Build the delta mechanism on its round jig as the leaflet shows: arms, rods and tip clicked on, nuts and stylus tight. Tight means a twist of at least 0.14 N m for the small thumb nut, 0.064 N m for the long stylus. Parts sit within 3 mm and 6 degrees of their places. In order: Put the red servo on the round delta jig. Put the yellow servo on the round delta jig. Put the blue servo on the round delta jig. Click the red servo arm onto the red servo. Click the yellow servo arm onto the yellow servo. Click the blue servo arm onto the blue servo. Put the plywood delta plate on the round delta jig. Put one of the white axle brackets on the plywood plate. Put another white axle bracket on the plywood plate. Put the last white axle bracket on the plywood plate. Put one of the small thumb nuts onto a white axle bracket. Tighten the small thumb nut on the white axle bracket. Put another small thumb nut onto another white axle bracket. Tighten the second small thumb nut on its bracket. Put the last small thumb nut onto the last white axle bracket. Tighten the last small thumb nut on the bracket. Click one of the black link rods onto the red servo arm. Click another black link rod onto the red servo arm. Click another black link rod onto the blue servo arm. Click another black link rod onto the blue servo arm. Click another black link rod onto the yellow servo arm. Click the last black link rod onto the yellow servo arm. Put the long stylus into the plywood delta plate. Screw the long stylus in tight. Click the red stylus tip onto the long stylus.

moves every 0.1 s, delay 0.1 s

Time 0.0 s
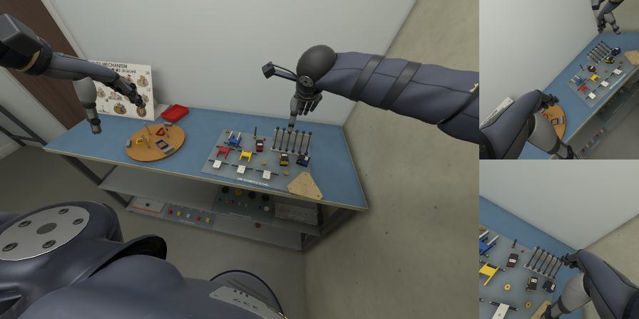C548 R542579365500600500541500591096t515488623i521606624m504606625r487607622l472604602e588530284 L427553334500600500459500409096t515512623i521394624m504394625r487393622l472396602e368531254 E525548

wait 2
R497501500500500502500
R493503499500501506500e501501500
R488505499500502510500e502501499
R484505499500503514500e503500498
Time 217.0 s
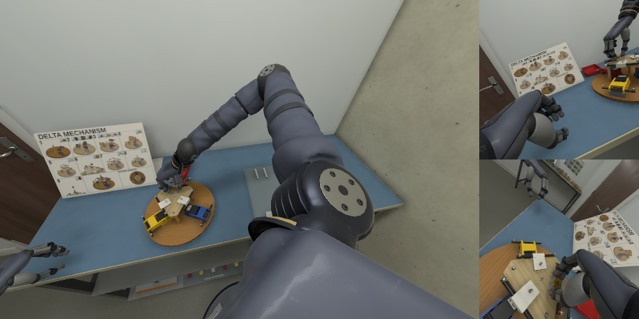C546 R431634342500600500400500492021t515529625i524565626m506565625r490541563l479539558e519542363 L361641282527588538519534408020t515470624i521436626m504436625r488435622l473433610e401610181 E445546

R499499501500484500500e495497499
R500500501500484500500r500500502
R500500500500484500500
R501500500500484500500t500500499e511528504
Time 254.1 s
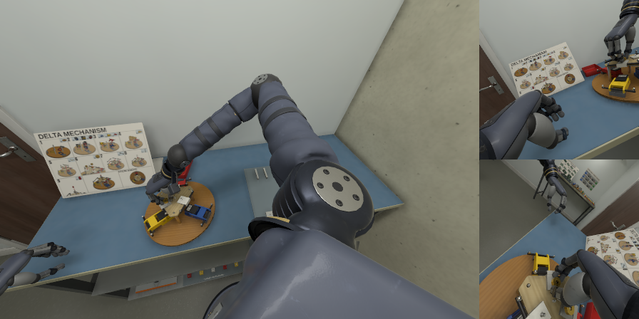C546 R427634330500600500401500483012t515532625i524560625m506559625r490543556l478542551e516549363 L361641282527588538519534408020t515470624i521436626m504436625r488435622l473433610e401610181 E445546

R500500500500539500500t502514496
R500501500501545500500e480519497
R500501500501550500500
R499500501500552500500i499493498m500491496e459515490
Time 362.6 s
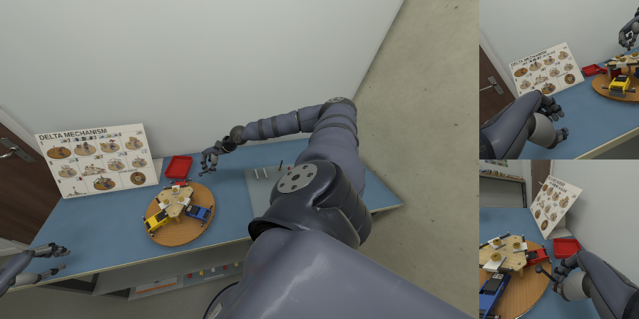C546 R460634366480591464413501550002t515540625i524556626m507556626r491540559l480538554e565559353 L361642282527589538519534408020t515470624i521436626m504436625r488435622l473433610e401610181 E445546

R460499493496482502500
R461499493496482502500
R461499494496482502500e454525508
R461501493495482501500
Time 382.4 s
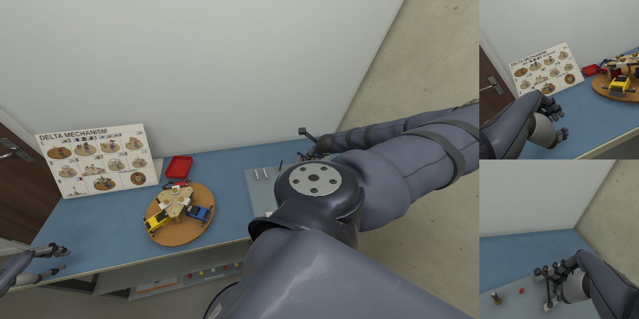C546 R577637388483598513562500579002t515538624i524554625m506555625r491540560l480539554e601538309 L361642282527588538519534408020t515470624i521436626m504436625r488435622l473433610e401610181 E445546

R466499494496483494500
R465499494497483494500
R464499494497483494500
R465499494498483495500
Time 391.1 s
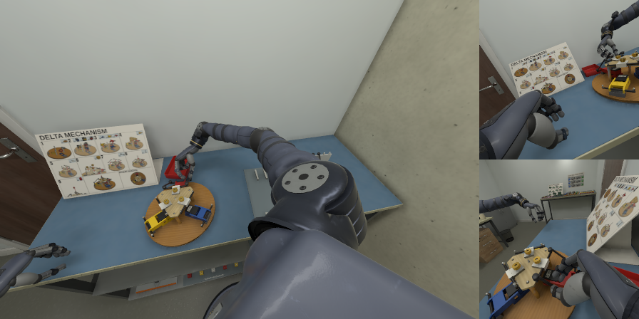C546 R438640362513572432402502483011t515534624i524560625m507560626r490540566l479539559e517586357 L361642282527588538519534408020t515470624i521436626m504436625r488435622l473433610e401610181 E445546

Rt500505500i500495500m500494499
R501501500t500504500i500495500
R500502500t500504500i500495500
Rt500503499i499497499m500498499
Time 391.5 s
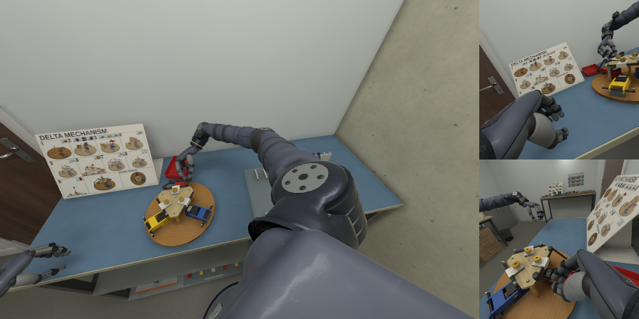C546 R438640362513573433402502483000t515540624i524553626m507552625r490540566l479539559e517586357 L361642282527588538519534408020t515470624i521436626m504436625r488435622l473433610e401610181 E445546

R500502499t501508497i499496498m499495498r500501498l500501498
R500502499t501511496i499495498m499494498r500500497l501500497
R500503499t500504499i500498500m500497500r500500497l501501497
R500504500m500498499r500500497l501501498
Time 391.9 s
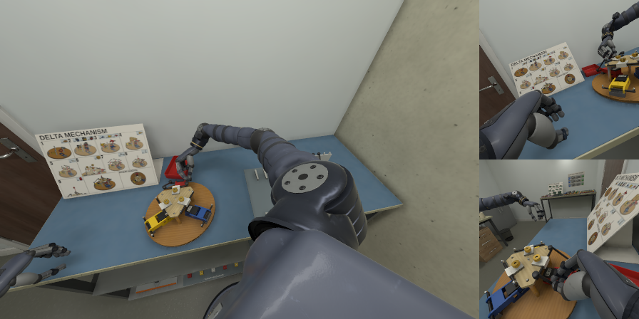C546 R438641362513573433402502483000t515542624i524551625m506550625r490540564l479539558e517587357 L361642282527588538519534408020t515470624i521436626m504436625r488435622l473433610e401610181 E445546

R500506500l500501498
R501507499t501506498i499498499m499497498r500501498
R501508498t500507497i499497498m499496498r500501498
R501511498
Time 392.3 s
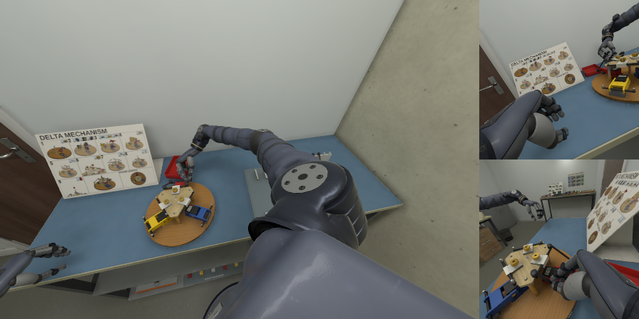C546 R438643362513573433401502483000t516542624i524551626m506550625r490540561l479540555e516588356 L361642282527588538519534408020t515470624i521436626m504436625r488435622l473433610e401610181 E445546

R501513497t500507498l500500499
R501514497500499499500r500501499
R501515496
hold
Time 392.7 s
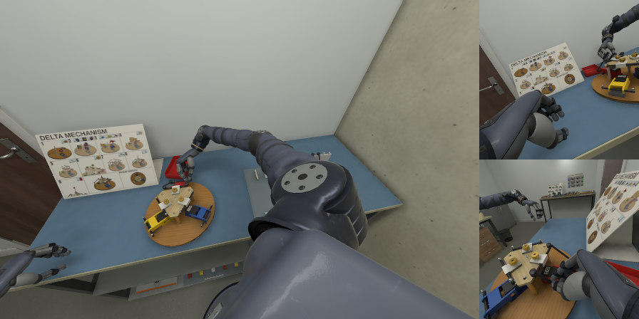C545 R438644363512573433401501483000t517542624i524551625m506550625r490541560l478540554e514588356 L360642282527588538519534408020t515470624i521436626m504436625r488435622l473433610e401610182 E445546

hold
R501505496e504498502
R501497497
R501489498
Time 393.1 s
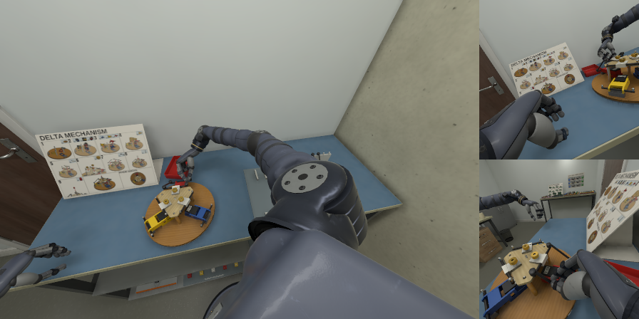C545 R438644363513573433402501483000t518543624i524552625m506551625r490542559l478540554e514588357 L360642282527588538519534408020t515470624i521436626m504436625r488435622l473433610e401610182 E445546

R501484499
R501487500
R500494500t500507497r500500499l500501499
Rt500508497i498495498m500496498r500501498
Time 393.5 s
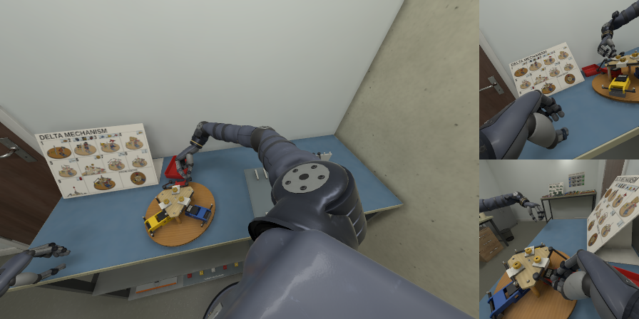C546 R438639362514573433402502482000t516543624i524552625m506549625r490542559l478540554e517585358 L361642282527588538519534408020t515470624i521436626m504436625r488435622l473433610e401610181 E445546

Rr500501497l500501498
hold
hold
Rt500504498i499496499m500498499r499501498l500501499
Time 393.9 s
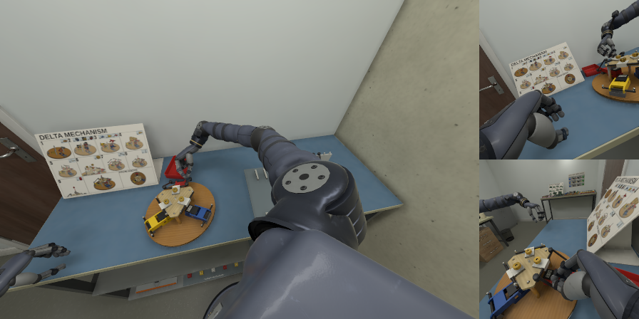C546 R438639362514573433402502482000t516544624i524552625m506549625r490543557l478541552e517585357 L361642282527588538519534408020t515470624i521436626m504436625r488435622l473433610e401610181 E445546

Rt500502499i499497499m500499499r500500501l501500500
R504496501502500500500t499501500i500499500m500501500l501500501
R512489502505500501500t499496500i500504500m500506500r500498503l500500503
R527485504508500502500t499491501i502511502m500511501r500498506l500499504
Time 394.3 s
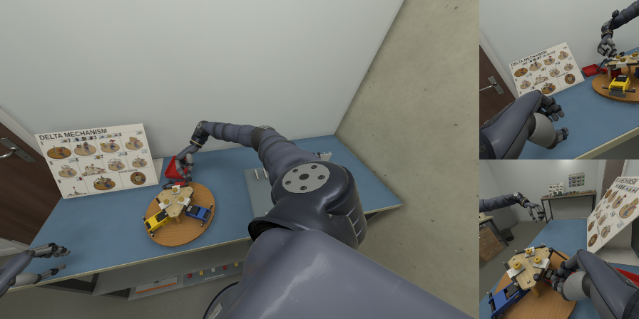C546 R439638362514573434402502482000t516542624i524551625m506549625r490543557l478541552e519585358 L361642282527588538519534408020t515470624i521436626m504436625r488435622l473433610e401610181 E445546

R544487506512500502500t499489501i501508500m500512501r500499504l501498506
R554492508514500503500i500507500l501498505
R556496509515500503500t500496500r500500502
R555499509515500503500l500500502
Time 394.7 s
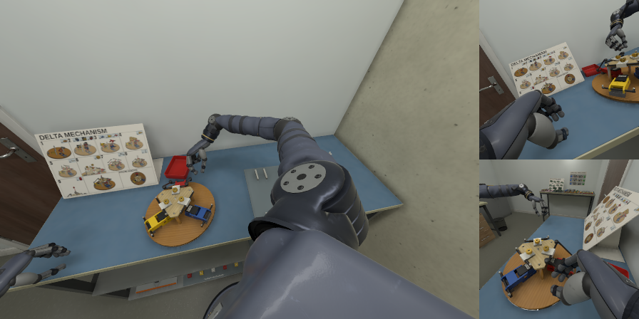C546 R455633366511584447402502483013t515533625i525560626m506561626r490541562l479540558e540577359 L361642282527588538519534408020t515470624i521436626m504436625r488435622l473433610e401610181 E445546

R554500508514500503500r500500502l500500501
R555501508514500502500r500500502
R556501508515500502500
R556501508515500503500
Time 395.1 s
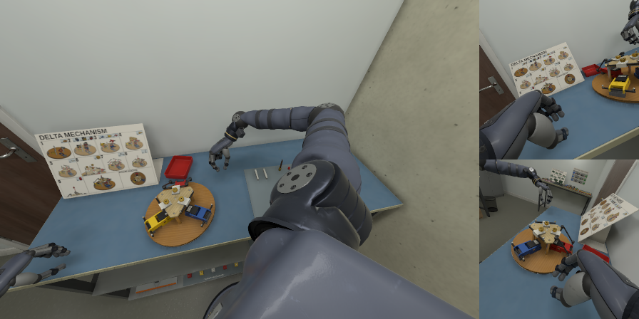C546 R479634370507594467401502483016t515532624i524562626m506563626r490541564l478539559e562562354 L361642282527588538519534408020t515470624i521436626m504436625r488435622l473433610e401610181 E445546

R555501508514500503500r500499501e531457478
R555501508514500502500
R555502508515500502500
R556503508515500502500
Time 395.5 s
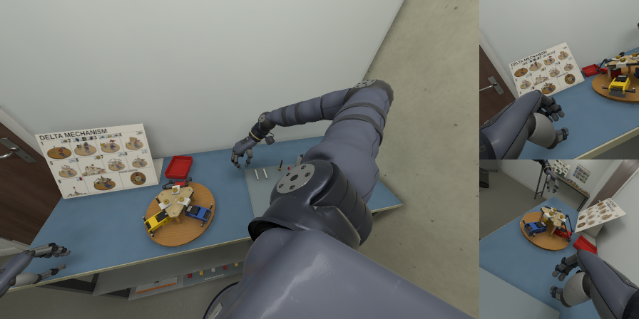C546 R503635375503599489401501484016t515532624i524562626m506563626r490540566l479539559e576544345 L360642282527588538519534408020t515470624i521436626m504436625r488435622l473433610e401610181 E445546

R556502509515500503500e526486470
R556502509515500503500e531500465
R556502508515499502500e534512460
R556502508515499502500e534521456
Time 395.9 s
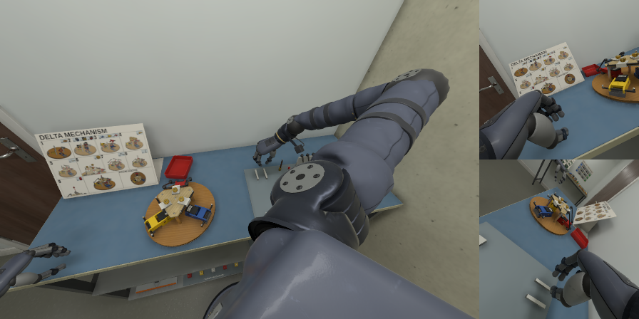C546 R527635380499599512401501485016t515532624i524562626m506563626r490540566l479539559e588537332 L361642282527588538519534408020t515470624i521436626m504436625r488435622l473433610e401610181 E445546

R555503508515500502500e531529454
R555504508515500502500e524527457
R555503508515500502500
R555503508515500503500
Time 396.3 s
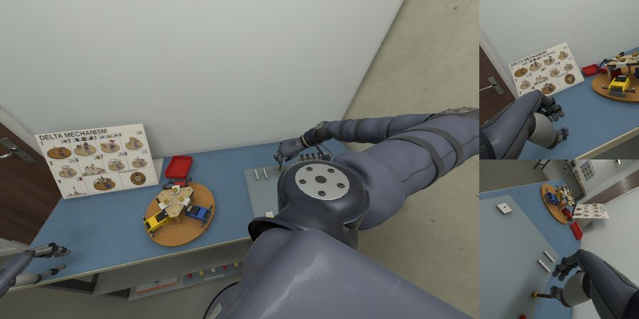C546 R551636384495594534401501484016t515532624i524562626m506563626r490540566l479539559e601548313 L360642282527588538519534408020t515470624i521436626m504436625r488435622l473433610e401610181 E445546

R555503508515500503500
R555505509515500502500
R555507510515500502500e500540481
R549510508513500502500e496540487
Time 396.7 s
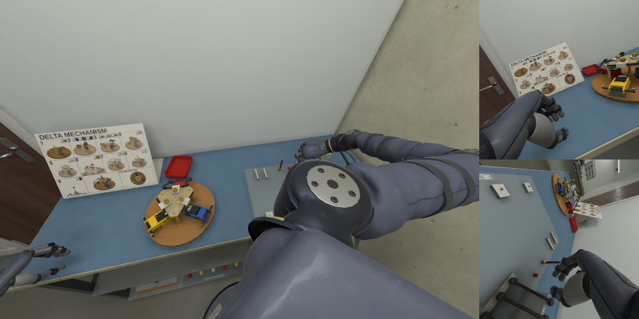C546 R575637389491583555401500484016t515532624i524562626m506563626r490540566l479539559e605561299 L361642282527588538519534408020t515470624i521436626m504436625r488435622l473433610e401610181 E445546

R539513505511501501500e494535493
R526513504508501500500e493528498
R513511502505500500500e494521500
R505508501503500500500
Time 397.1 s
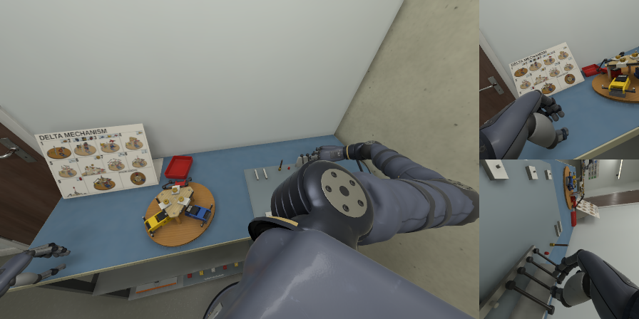C546 R592642392489573568401500485016t515532624i524562626m506563626r490540566l479539559e602577295 L360642282527589538519534408020t515470624i521436626m504436625r488435622l473433610e401610181 E445546

hold
hold
hold
hold
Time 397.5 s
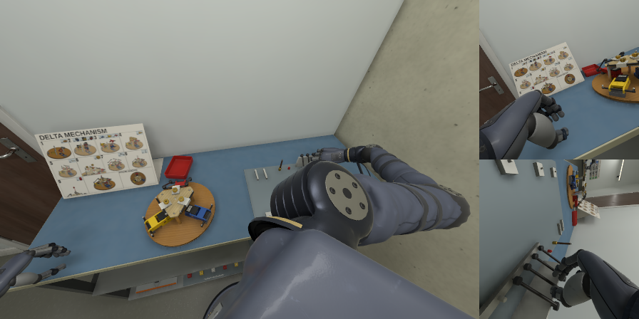C546 R594644392489571570401500485016t515532624i524562626m506563626r490540566l479539559e602580295 L361642282527588538519534408020t515470624i521436626m504436625r488435622l473433610e401610181 E445546

hold
hold
R500499500
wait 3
R499501500
R499503501
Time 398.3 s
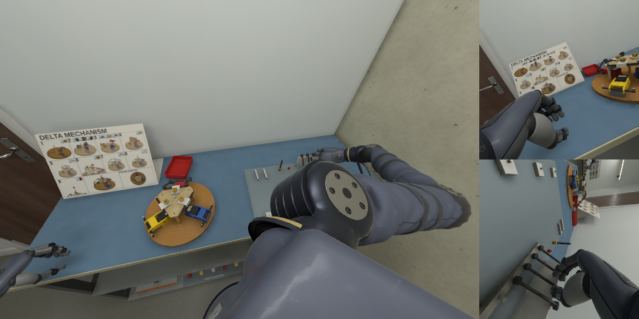C546 R594644392489571570401500485016t515532624i524562626m506563626r490540566l479539559e602580295 L361642282527588538519534408020t515470624i521436626m504436625r488435622l473433610e401610181 E445546

R499511501
R500517500
R500515500
R500509500
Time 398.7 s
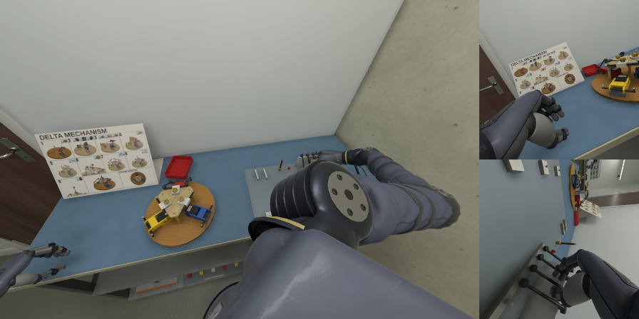C546 R594649392489571570401500485016t515532624i524562626m506563626r490540566l479539559e600583296 L361642282527588538519534408020t515470624i521436626m504436625r488435622l473433610e401610181 E445546

R500504499
R500502499500500500500
Rm501500500
hold
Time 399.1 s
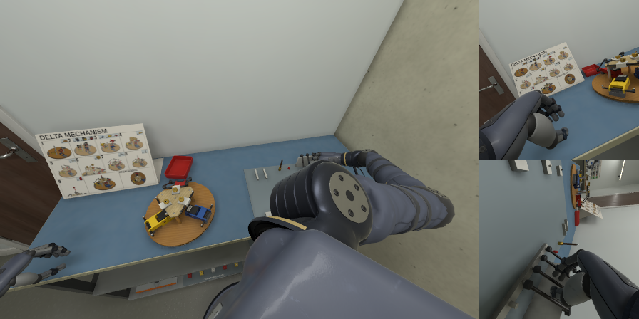C546 R593651392489571570401500485015t515532624i524562626m506562625r490540566l479539559e600585297 L361642282527588538519534408020t515470624i521436626m504436625r488435622l473433610e401610181 E445546

hold
Rt500505500i500494500m500495500
hold
Rt500505500i500493500m500495500
Rt500505500i499493499m500495500
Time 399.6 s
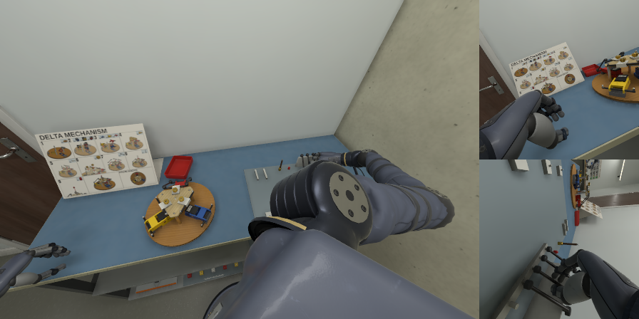C546 R594651392489571570401500485007t515536625i524557626m506558625r490540566l479539559e600585297 L361642282527588538519534408020t515470624i521436626m504436625r488435622l473433610e401610181 E445546

Rt500505500i499494499m500495500
Rt500500499i499498500m500495500
Rt501505498i499497499m500499499
Rt501510497i499495498m499498498r500501498l500500498
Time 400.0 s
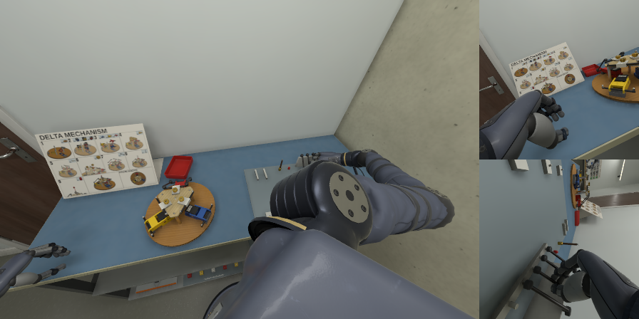C546 R593651392489571570401500485004t515536625i524554626m507554626r490540566l479539559e600585297 L361642282527588538519534408020t515470624i521436626m504436625r488435622l473433610e401610181 E445546

Rt501513496i499494497m499497497r500500497l501500497
hold
Rm500495498r500500497l501501497
Rr500500497
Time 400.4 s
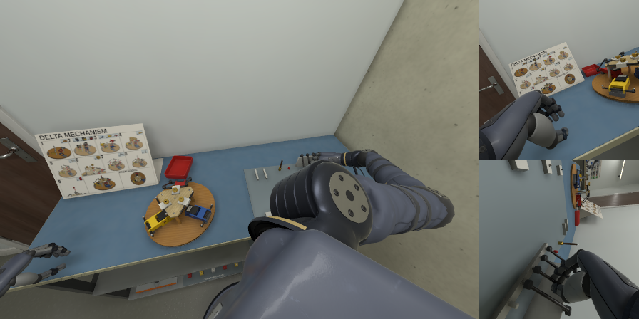C546 R593651392489571570401500485002t515538624i524554626m506555625r490540563l479539557e600585297 L361642282527588538519534408020t515470624i521436626m504436625r488435622l473433610e401610181 E445546

Ri498493498l500500498
Rr500500497l500500498
hold
Ri499494498l501499500
Rl501499500
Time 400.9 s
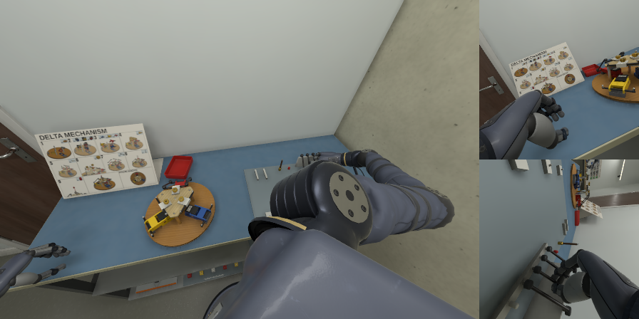C546 R593651392489571570401500485002t515538624i524554626m506555625r491540559l479540553e600585297 L361642282527588538519534408020t515470624i521436626m504436625r488435622l473433610e401610181 E445546

hold
Rl501499500
hold
Ri499496499
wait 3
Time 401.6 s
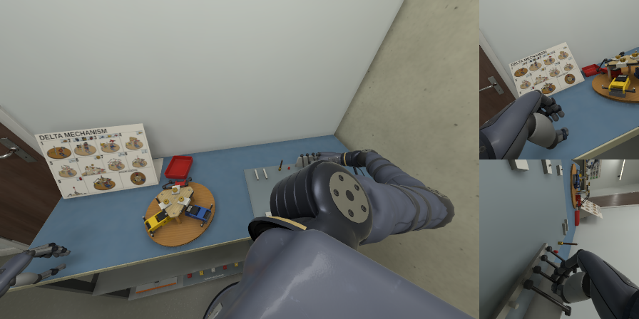C546 R593651392489571570401500485002t515538624i524555626m506555626r491540559l480538554e600585297 L361642282527588538519534408020t515470624i521436626m504436625r488435622l473433610e401610181 E445546

hold
R500494500
R498488499
R489482495500496500500
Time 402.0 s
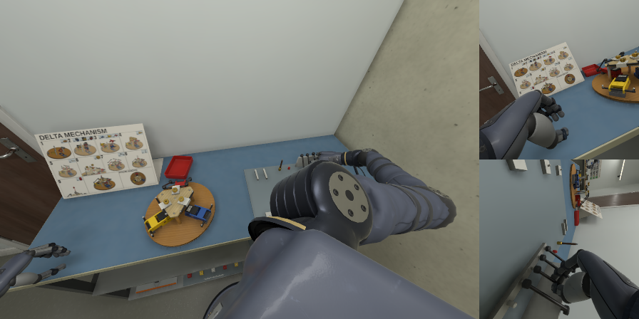C546 R593649392489571570401500485002t515538624i524555626m506555626r491540559l480538554e600584297 L361642282527588538519534408020t515470624i521436626m504436625r488435622l473433610e401610181 E445546

R477479490500493500500
R464482485500491500500e507486486
R455488482500489500500e506487488
R451493480500488501500
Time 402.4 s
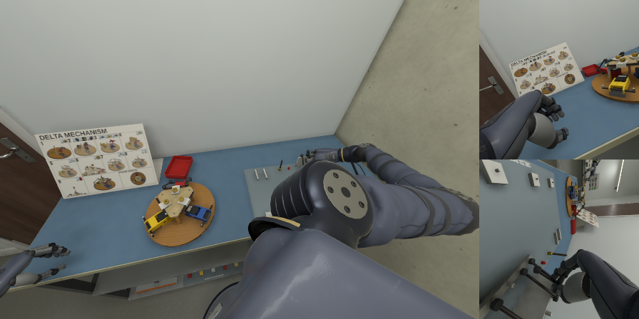C546 R581642387482571568403500474002t515538624i524555626m506555626r491540559l480538554e603579292 L360642282527588538519534408020t515470624i521436626m504436625r488435622l473433610e401610181 E445546

R450495480500488501500
R450496480500489501500
R450497480500488500500e502493498
R450497480500488500500e502492503
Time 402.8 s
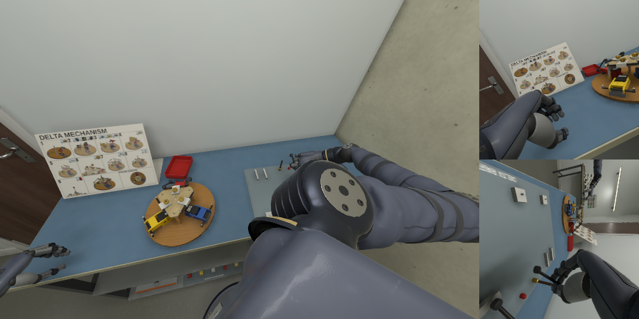C546 R559640378470571564409500458002t515538624i524555626m506555626r491540559l480538554e604577288 L361642282527588538519534408020t515470624i521436626m504436625r488435622l473433610e401610181 E445546

R450497480499488501500
R450496480499488501500
R450497480500488501500
R450497481500489500500
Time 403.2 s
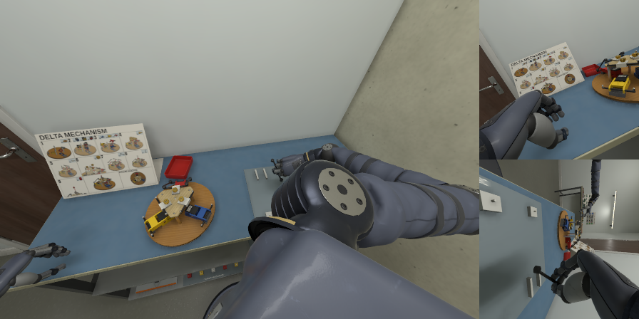C546 R537638369459571558418500442002t515538624i524555626m506555626r491540559l480538554e604574290 L361642282527588538519534408020t515470624i521436626m504436625r488435622l473433610e401610181 E445546

R450496480500489500500
R451496480500488501500e496495526
R451497481500488501500e494495531
R450497481499489500500e491496535
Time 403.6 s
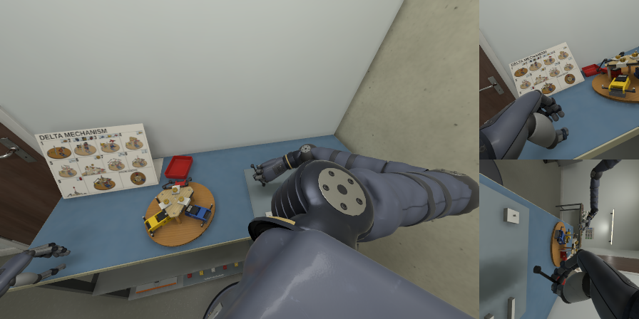C546 R515637360450571550429499429002t515538624i524555626m506555626r491540559l480538554e603573299 L361642282527588538519534408020t515470624i521436626m504436625r488435622l473433610e401610181 E445546

R450496480500489500500
R450496480500488500500
R450497481500488501500
R450497481500489501500e471488553
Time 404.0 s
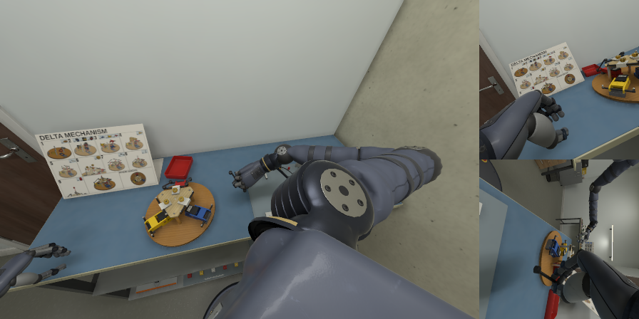C546 R492636351442571540442500418002t515538624i524555626m506555626r491540559l480538554e598571316 L360642282527588538519534408020t515470624i521436626m504436625r488435622l473433610e401610181 E445546

R450497481500489500500e463475560
R450500480499488500500e451473562
R451503481499489500500e442473558
R460507485500491500500e443478545
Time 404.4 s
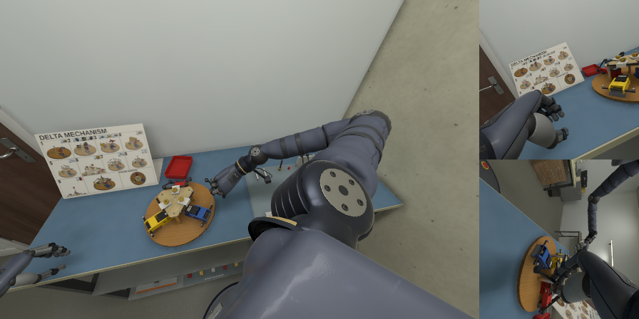C546 R470635342436571529457499410002t515538624i524555626m506555626r491540559l480538554e581562341 L361642282527589538519534408020t515470624i521436626m504436625r488435622l473433610e401610181 E445546

R471511489500493500500e452486530
R484511494500495501500e471497516
R494510497e487503506 Le499501499
R500506500
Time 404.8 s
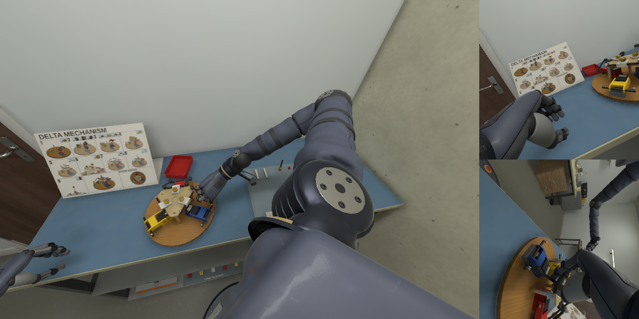C546 R459639338434571523466499406002t515538624i524555626m506555626r491540559l480538554e561555356 L361641282527588538519534408020t515470624i521436626m504436625r488435622l473433610e401610181 E445546

hold
hold
hold
R499500500501499499500
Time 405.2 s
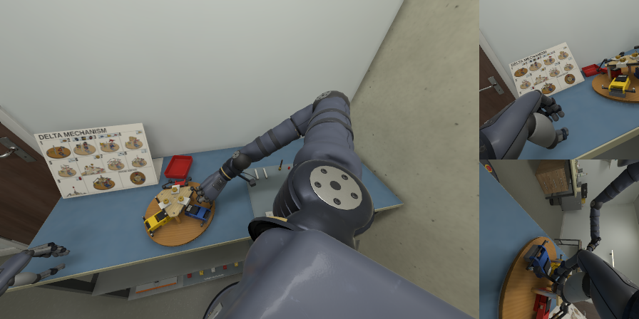C546 R459640338433571523466499406002t515538624i524555626m506555626r491540559l480538554e560556356 L360641282527588538519534408020t515470624i521436626m504436625r488435622l473433610e401610181 E445546

R498502500501499498500
R499505500501499498500e496502502 Le500499500
R500507499e496505500
R501507500e499504500
